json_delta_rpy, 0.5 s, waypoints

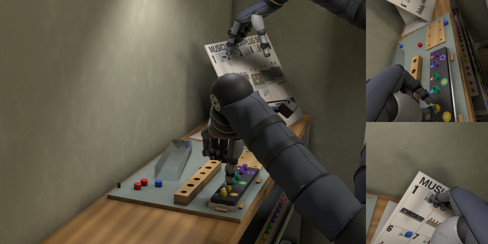R 550 46 259, 0 0 -100, 100 0 0, 96, tips 15 -12 123, 21 106 124, 4 106 125, -13 107 122, -28 104 102. L 330 394 62, 4 -3 -100, -68 73 -5, 0, tips 16 -38 124, 16 -56 126, 7 -44 67, -10 -42 59, -21 -40 54. Camera -274 1198 446, 65 -71 -27, -74 -68 3

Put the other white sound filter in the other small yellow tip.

{"right": {"position": {"x": 0.1, "y": -0.2, "z": 0.0}}, "left": {"position": {"x": 1.3, "y": 0.0, "z": -2.9}, "thumb": {"thumb_x": 1.1, "thumb_y": -4.6, "thumb_z": -1.2}, "index": {"index_x": 0.5, "index_y": 4.7, "index_z": -1.4}, "middle": {"middle_x": 0.0, "middle_y": -0.1, "middle_z": 0.0}, "ring": {"ring_x": -0.1, "ring_y": 0.2, "ring_z": 0.1}, "little": {"little_x": 0.4, "little_y": 0.5, "little_z": 0.7}}}
